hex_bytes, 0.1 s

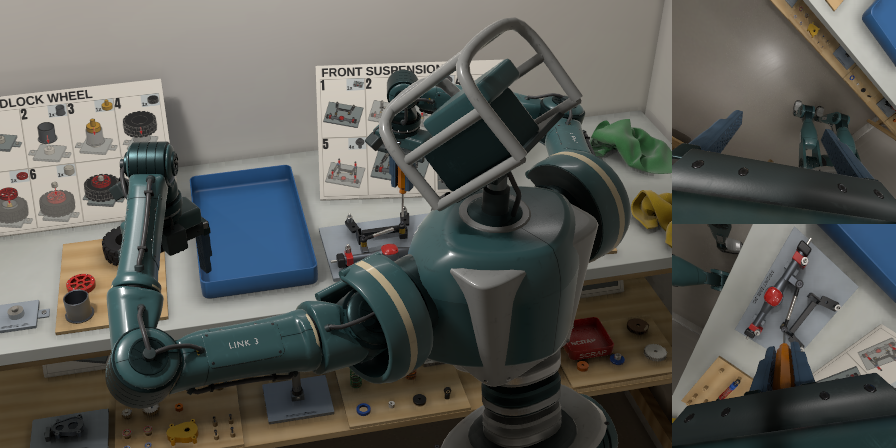R 98 1053 1621, 0 100 0, -86 0 52, 20. L -283 905 1139, 0 100 0, 79 0 62, 110. Base. Camera 1213, -2 58 81, 100 3 0

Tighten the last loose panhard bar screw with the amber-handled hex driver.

803808802805802555DD4800800800800800800000800800800
